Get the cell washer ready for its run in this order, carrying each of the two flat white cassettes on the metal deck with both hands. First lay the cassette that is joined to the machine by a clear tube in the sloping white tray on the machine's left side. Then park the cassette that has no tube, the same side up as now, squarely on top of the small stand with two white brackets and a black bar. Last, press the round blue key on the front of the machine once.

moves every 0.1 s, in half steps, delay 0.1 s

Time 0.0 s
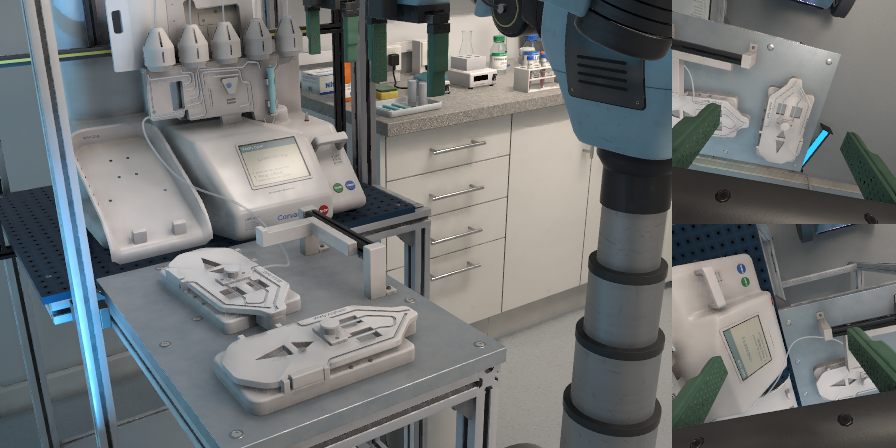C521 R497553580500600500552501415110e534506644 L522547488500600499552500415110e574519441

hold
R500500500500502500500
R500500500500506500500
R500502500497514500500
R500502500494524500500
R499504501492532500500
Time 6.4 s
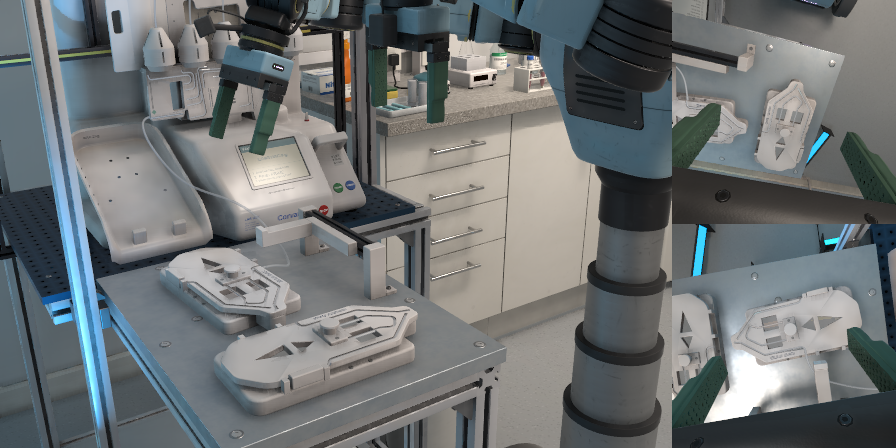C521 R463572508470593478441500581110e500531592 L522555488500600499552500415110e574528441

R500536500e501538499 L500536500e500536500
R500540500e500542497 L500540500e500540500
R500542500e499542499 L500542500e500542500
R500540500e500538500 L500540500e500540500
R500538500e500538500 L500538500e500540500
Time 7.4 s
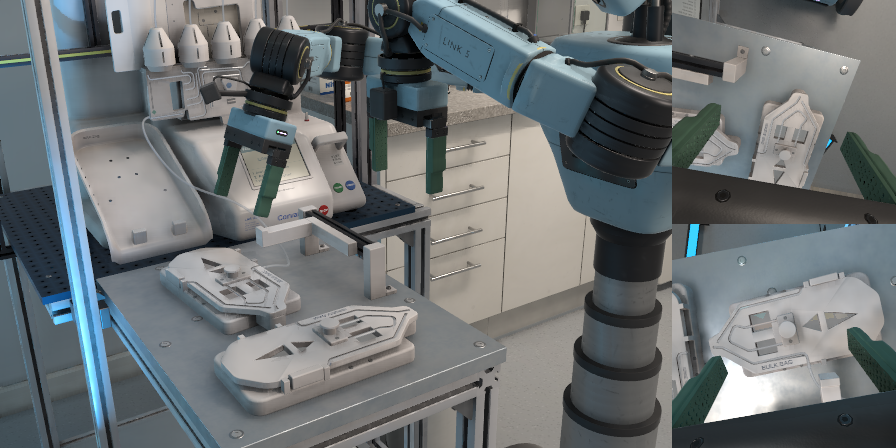C521 R463596508470593478441500581110e500553592 L522579488500600499552500415110e574550441

R500536500e500536500 L500536500e500536500
R500530500e501534499 L500530500e501532501
R500518500e500526497 L500518500e500524503
L500506500
hold
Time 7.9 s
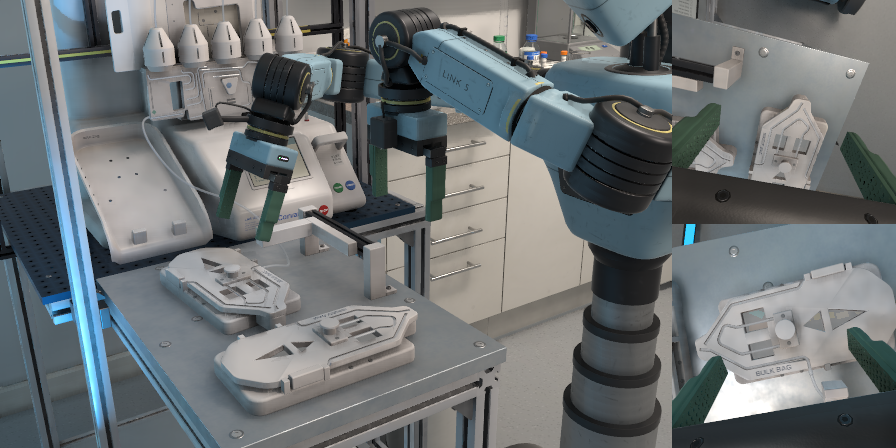C521 R463604508470593478441500581110e500562592 L522587488500600499552500415110e574559441

hold
hold
hold
R496522498500500500460 L490506498500508503497e504490499
R492542494501500499460 L479510495500518506490e506484497
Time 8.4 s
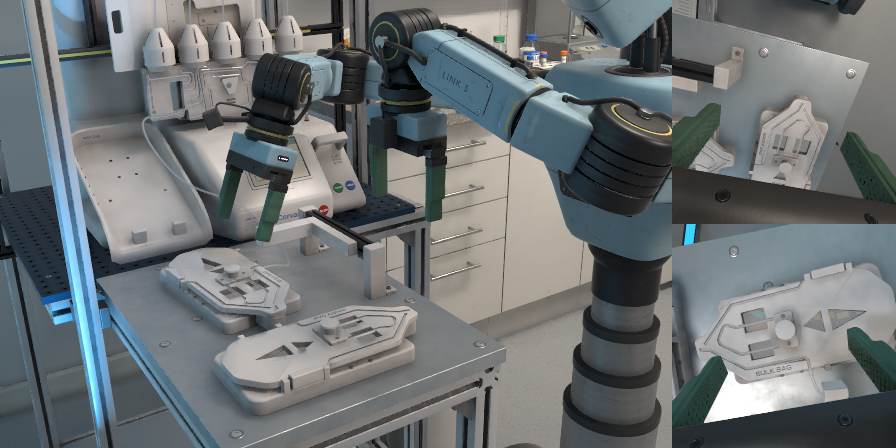C521 R463604508470593478441500581110e500562592 L522587488500600499552500415110e574559441

R488554492501500499460 L467514490501528507500e506482497
R486550491500500500460 L455518486501536510493e503488500
R486548491500498500472 L450522486501544513500e497504503
R486540491500500500481 L447524486501546513492e494514505
R488534492 L444524486501548513500
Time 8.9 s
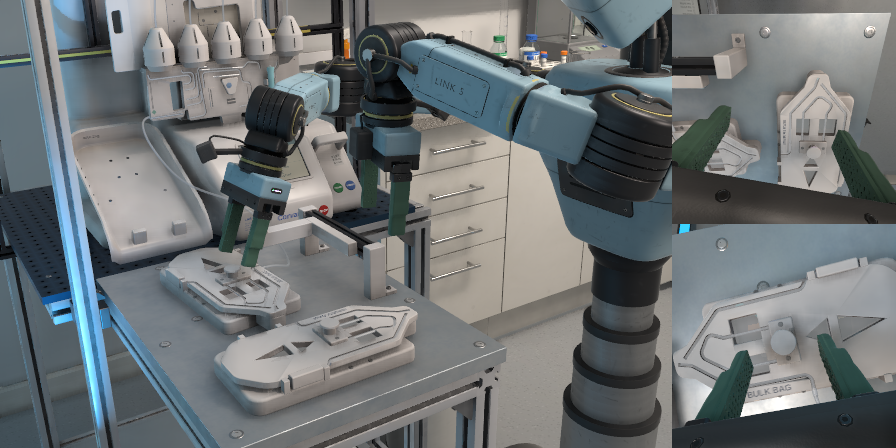C521 R460616506470593478441500581054e500568589 L513591486492600501526503404093e574556442

R492528494500500500460 L444524486501548516493
R496514496500500500460 L445524487501548516500
R499504499500500500466 L447524486499548514493
R500502500 L445526487499548514500
L447530489501548513495
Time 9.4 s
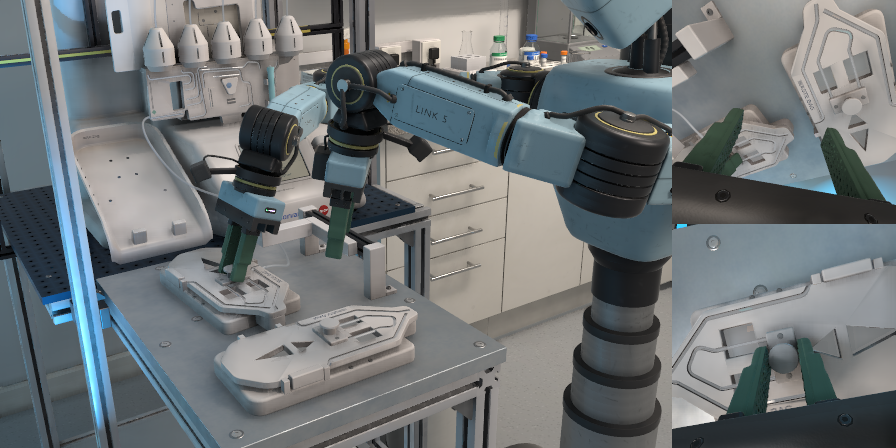C521 R458621505470593479441500581026e499570587 L498597483482598508482505402071e572561444

L451532490501546513500
R499502499500498500500 L455536492501544513500
R493502495500488500500 L459538494501540513500
R488502492500478500500 L463540495499534511500
R485504489499474501500 L470536497500528508500
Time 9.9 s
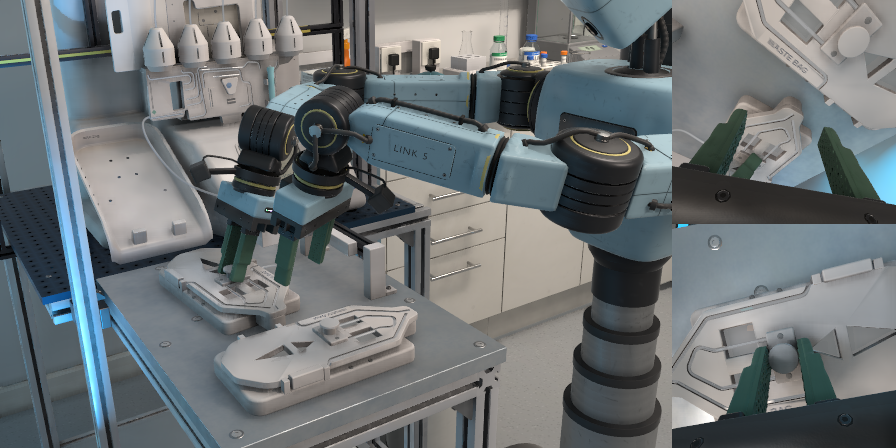C521 R458622505471593478439500579026e499570587 L485606480477596518443502418066e568568450

R488504489499478501500 L480528499500520506500
R492504494500486500500 L492516500501512504500
hold
L499500499
hold
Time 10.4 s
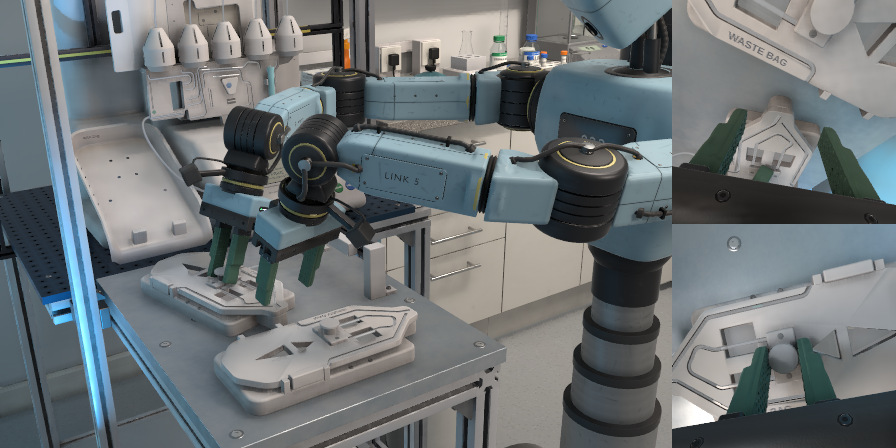C521 R455622503475593473427500569026e499571586 L481612480476594523431499428066e567572454

hold
L495518507499500499497
L491536514499500499495
L488546516
L488546514501500499497
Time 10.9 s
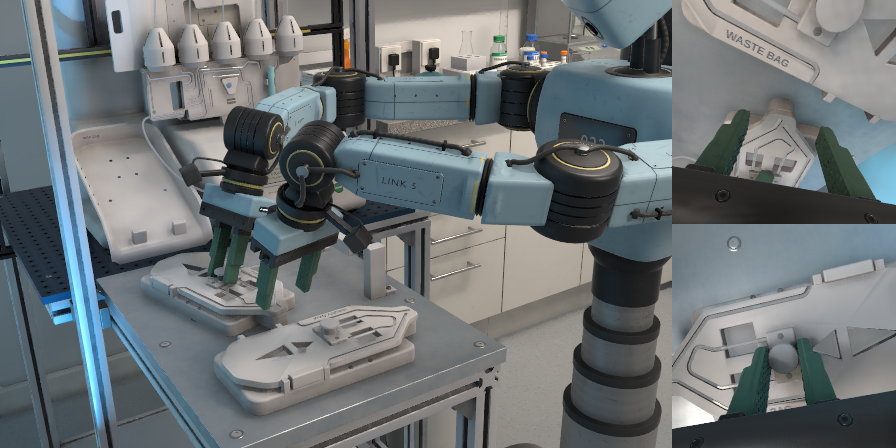C521 R455622503475593473427500569026e499571586 L480616482476595522430499428061e566573457

L491540511
L493530507
L494518503
hold
hold
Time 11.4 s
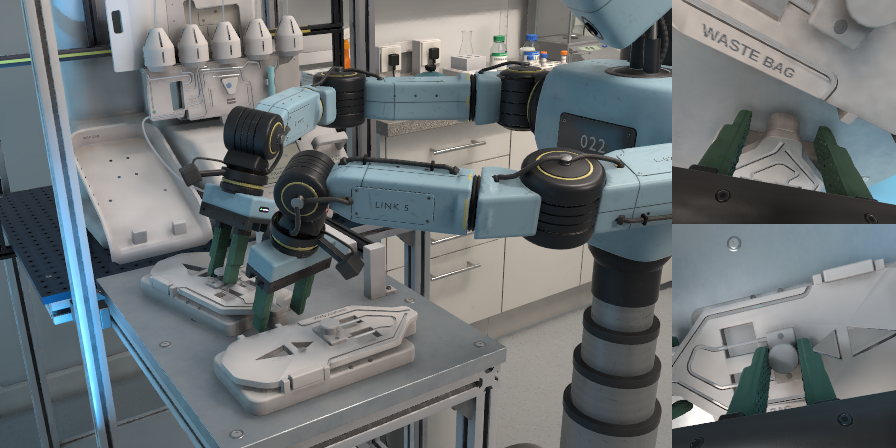C521 R455622503475593473427500569026e499571586 L477625484477595523430501428058e564577463

L500498500499500501460
L500500500500500500460
L500500500500500500460
L500500500500500500462
hold
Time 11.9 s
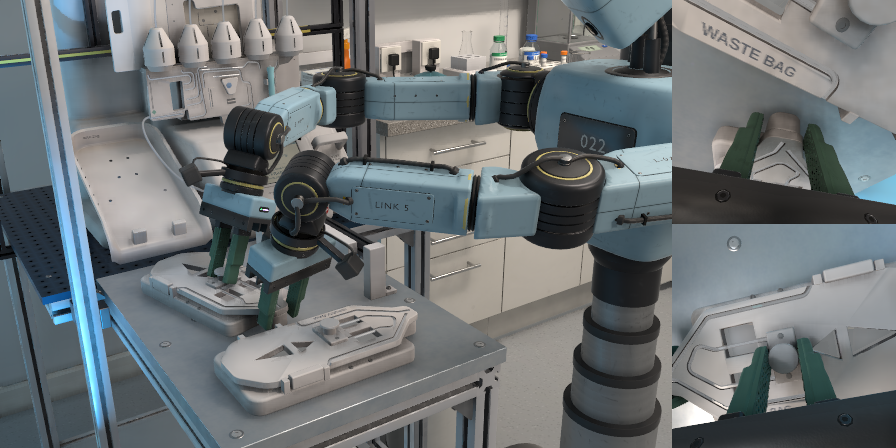C521 R455622503475593473427500569026e499571586 L477625484477595523430500428038e564577462

hold
R499502501 L497498503
R488492514500498500500 L488488514503500503500
R476478524497496500500 L476474527507498510500
R470460530494496500500 L470456535508496515500
R474444528496494501500 L473442533510496518500
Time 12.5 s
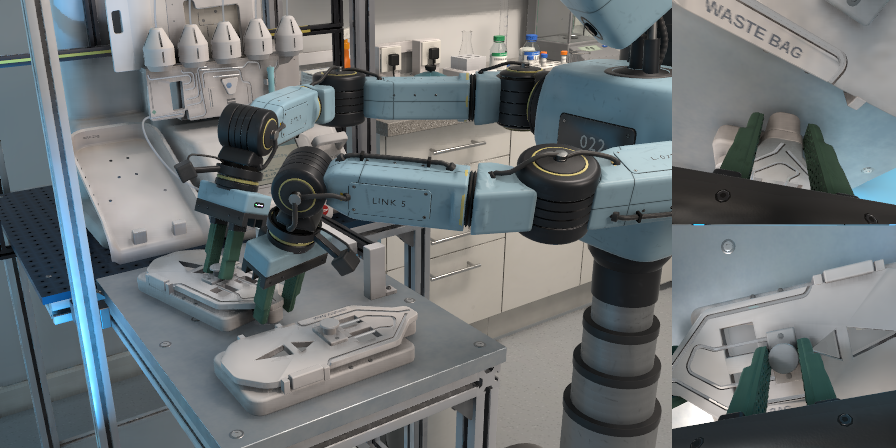C521 R452620506476593472426501568026e499571588 L475623487474593525431500428038e563576465

R482430522496494501500e500486508 L479428527512496519500e506476476
R486424518494494500500e502468511 L485420525513494521500e512476462
R487426528493492498500 L482420537516494523500e510482467
R482430543492490500500 L479426554516492526500e508490479
R477446558489488499500 L474440572514492528500e500490497
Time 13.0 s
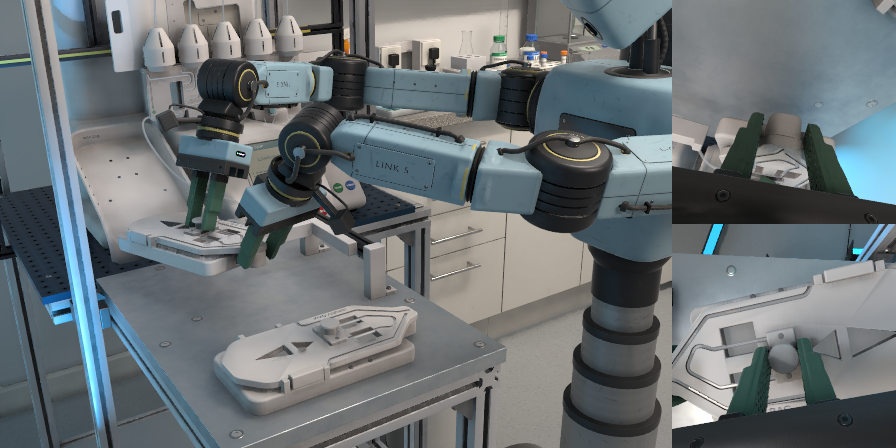C521 R446603513478591466423505564026e500565593 L470604495457584532435496424037e565570460

R474460567487486498500 L469452582513492529500e495494512
R474472569487486498500 L470464586511492528500
R475478568487488498500 L470470586508492527500
R475482565487488498500 L470474583508494527500
R478490560490488498500 L473484578508496527500
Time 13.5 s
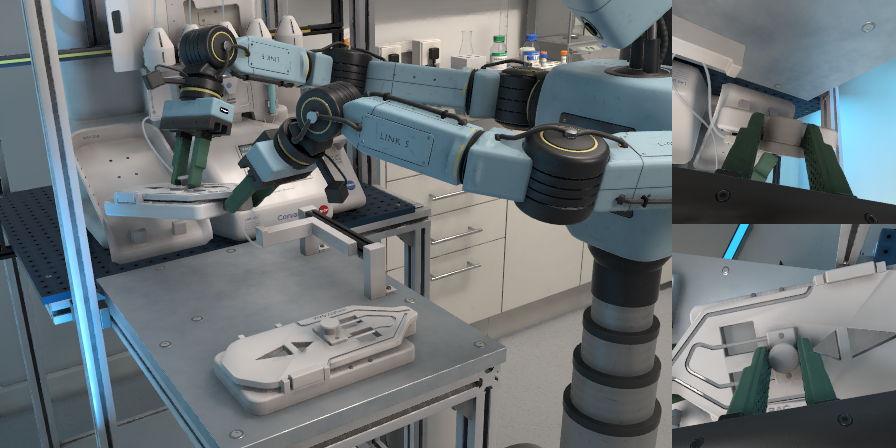C521 R438593531483587454417513555026e502564603 L463592516436568536443489419036e564569463

R485514540493492498500 L479508557509498522500
R495534521497494500500 L485530535508500517500
R504530513503496500500 L496528528511500512500
R512518519507496502500 L504516534512500508500
R514514525510498499500 L505508541511502503500
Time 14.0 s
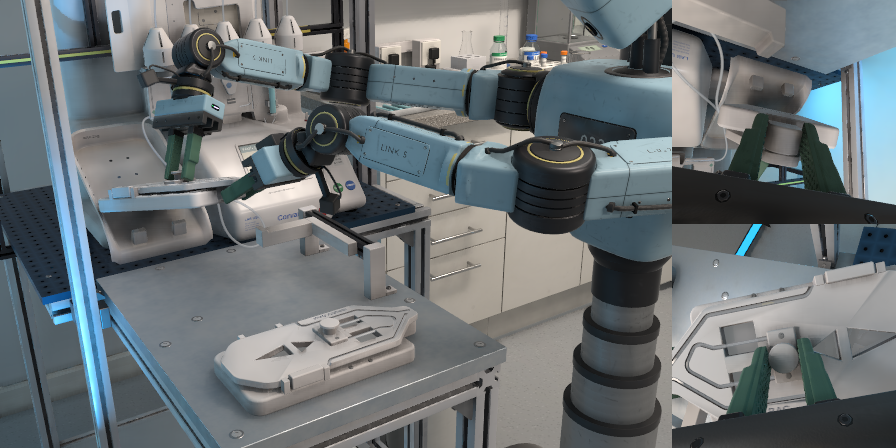C521 R434595542486585449415516550026e503567608 L459595528424553538448485416030e563575467

R514512525509498498500 L505504539508502503500
R512512513 L501500526
hold
R507512499
R506512497503498495500 L497498508
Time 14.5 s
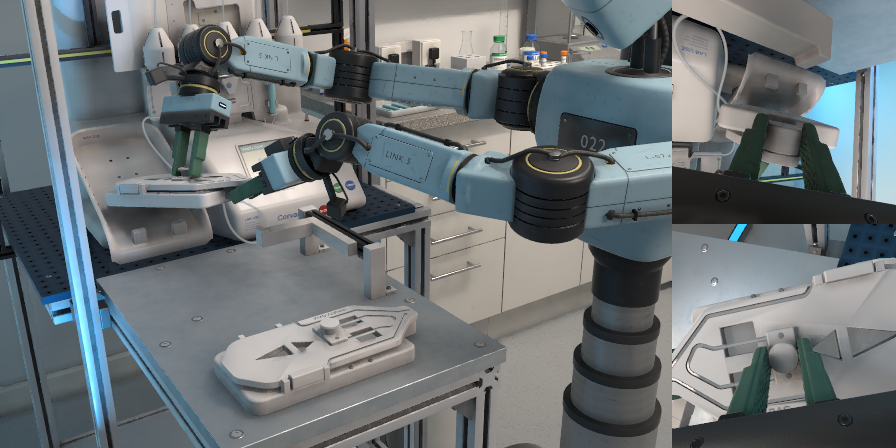C521 R436595547485587453414512550026e505567612 L461596534423550540449490415030e563577468

hold
hold
L497500508499504501522
hold
R504508499 L496502504500502500500
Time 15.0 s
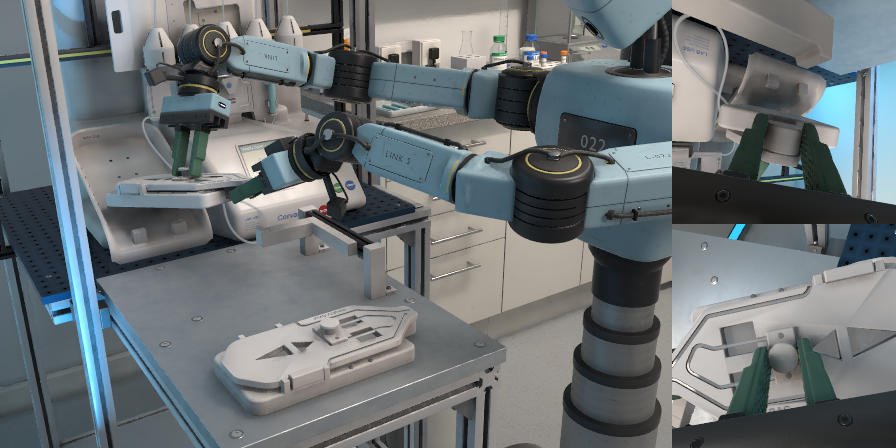C521 R436596547486588454414513549026e504566611 L461596534423550540449490415036e563577468

L497500500
hold
hold
R500504500500502500500 L500498500
R499504501497504500500 L504494499
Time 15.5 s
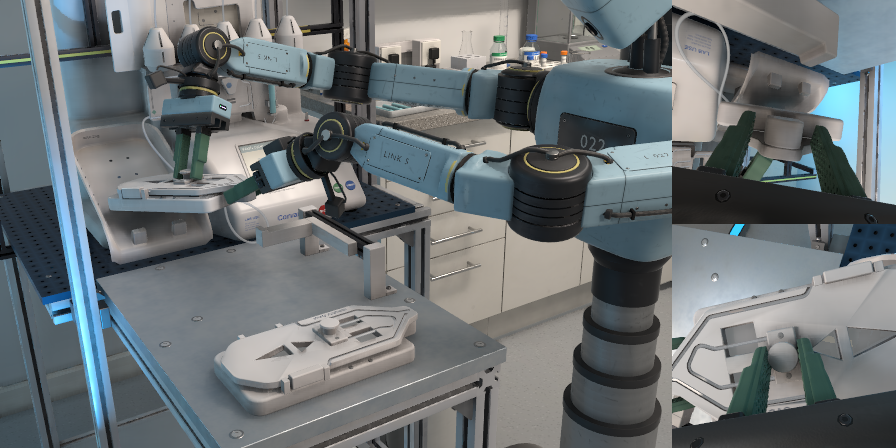C521 R436596547487588454414513549026e504567611 L460596535424550541448490415052e563577469

R497502503494508503500 L510488496
R494504503497514505500 L515482492
R493508501501516507500 L516478491e506484473
R494506500500516506500 L521480487500498500500
R494506500500516506500 L525482483500496497500
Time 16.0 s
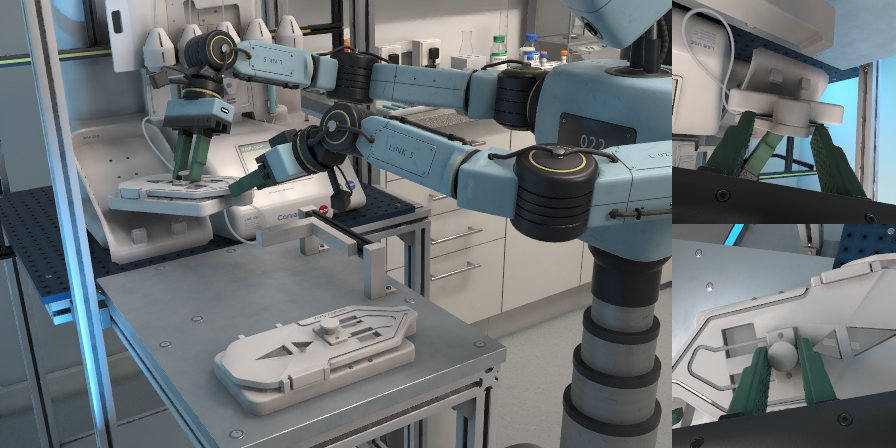C521 R436597547480586454417510555026e505567614 L463593533424550541448490415052e563575465

R493506501501518507500 L529486479502492496500
R492506500501518507500 L534492475500490494503
R490506501501518507500 L537500472500486492500
R490506504502518509500 L536508471502482490500
R488506508504518510500 L536512471503480489500
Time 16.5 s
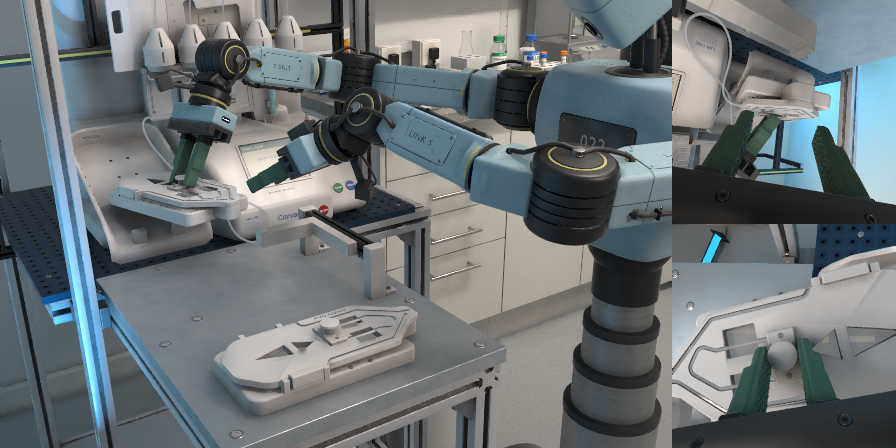C521 R434599547467585459426503567026e507568617 L472589527422553535455492411055e566573456

R485504508504518510500 L536514471503480489500
R480502510502518511500 L538514471501480489500e510494475
R478500514502516511500 L539514468501478489500e508492476
R472496520502516511500 L540512470503478489503e510494478
R468494524501516513500 L539512468503480489500
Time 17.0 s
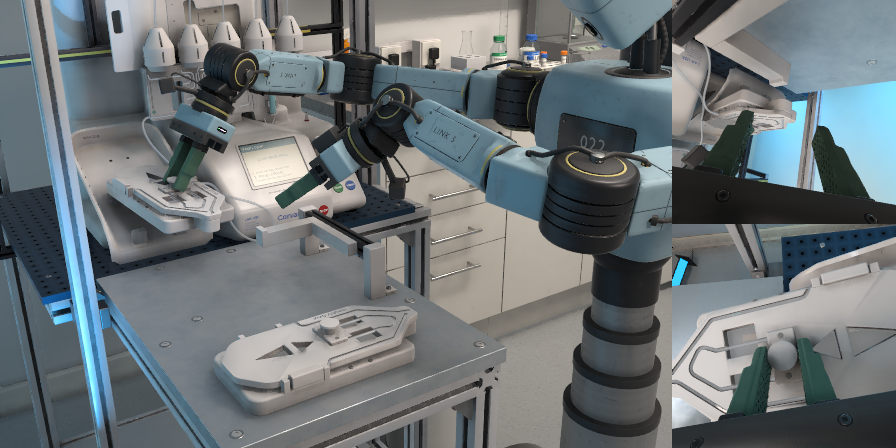C521 R430600549453583469437494577026e507568618 L481592520422559523470497405055e569573448

R465492526502514514500 L537514469501480489500
R463492536506512516500 L539514468501478489500
R460490542508508517500 L540512470502478487500
R459488545508506517500 L541512468502478487500
R460490542508504517500 L541514468502480487503
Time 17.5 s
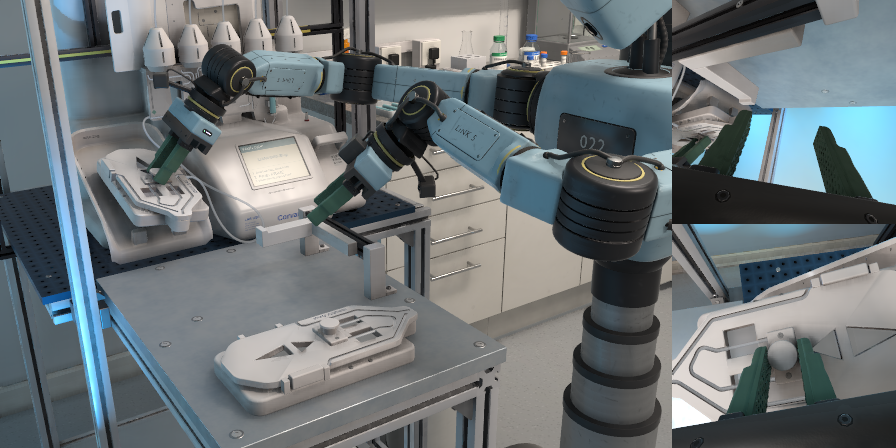C521 R421598556440577479448482584026e507568619 L491596511425566509490501401058e571573443

R460492539509502516500 L541514468503480489500
R469496531509502513500e504494504 L541514468503478489500
R479500524509500510500 L541514468501478489500e508494488
R489502515508500509500 L543512467501478489500
R495506507507500507500 L544512466502478487500
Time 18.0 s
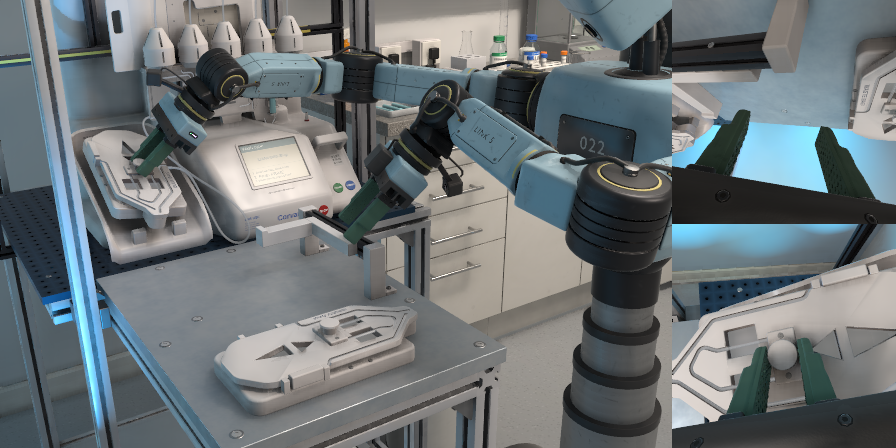C521 R411597567428569488454467583026e508568620 L503600501433574495512504401061e574573439

R500510500510498508500 L544516466502476487500
R500510500508498506500 L543516467502478487503
R501510501507498505500 L543520470502480487500
R503512506510500502500 L540522470502480490500
R504516507510500496500 L534524472502482490500
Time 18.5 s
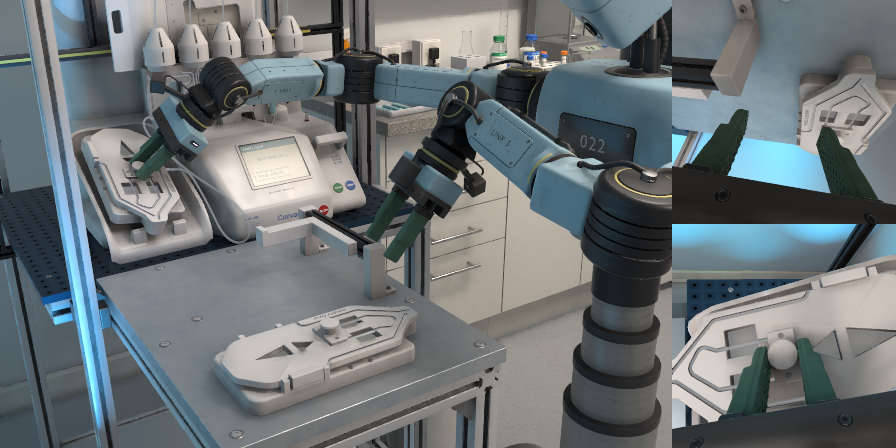C521 R410598567425565491455459580026e508568620 L515604492443581484532503405064e577574434

R505518509510498491500 L531526472502484490500
R504520510509498486500 L527526476500486492500e511510488
R503508503506500489500 L524524479500488494500e511504488
R500508500506502489500 L521522481500490494500e509498489
R496512498506504489500 L515520484502492496500e511498488
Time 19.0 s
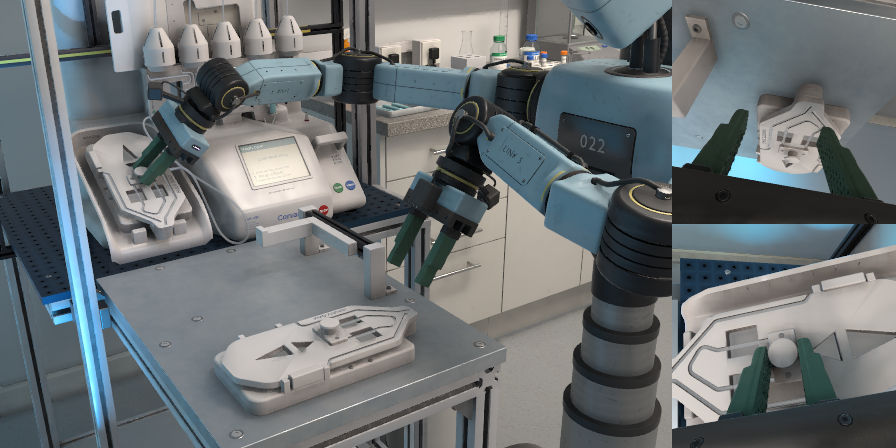C521 R411601569429571495452457576026e507568619 L523610485452585477545502411064e580577430

R497514494506504489500 L509516489500494497500e508494490
R499518490505504490500 L506514492500496497500e506490492
Le501490499
R499512501502502496500e493506490
hold
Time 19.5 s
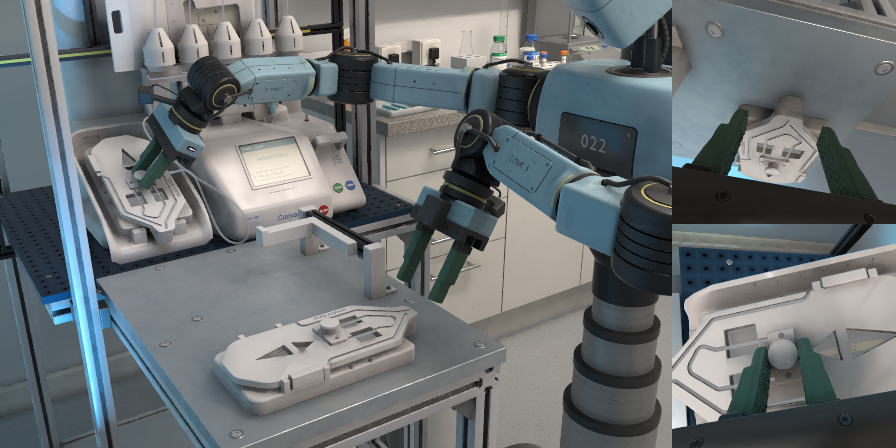C521 R411602566434575500451457576026e505567613 L526614482456586475550501413064e582576428

hold
hold
hold
hold
hold
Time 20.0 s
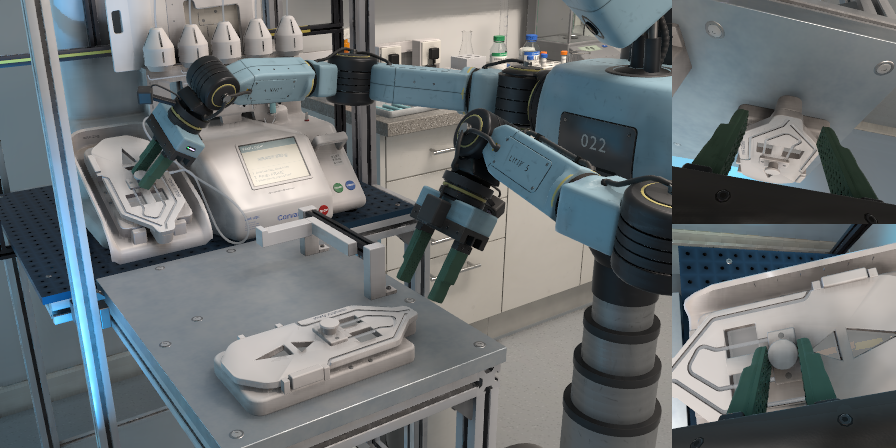C521 R411602566434576500451457576026e505568613 L526614482456586476550501413064e582576428

hold
R495508507
R494506511
R494504511
R495506510501502499514 L497500503
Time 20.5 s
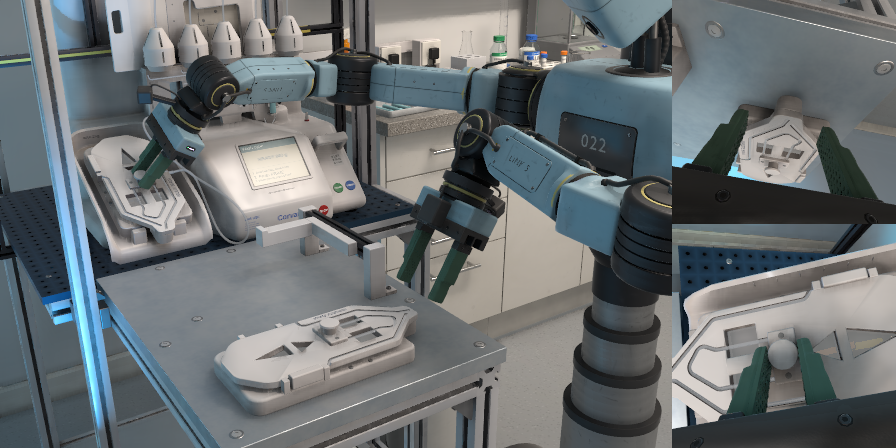C521 R411602567435576500451457576026e505567613 L526614482456586476550501413064e582576428

R495506507501502499511
R497508505
hold
hold
hold
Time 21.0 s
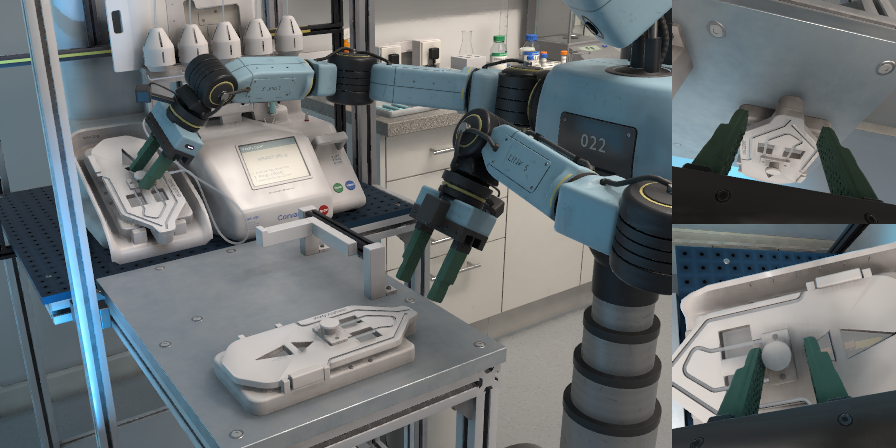C521 R411602567435576500451458576036e505567613 L525614482456586476550501413064e582576429

R500506503
R514490504
R531474499
R551462476500490497500
R565466450502478493503 L501500499
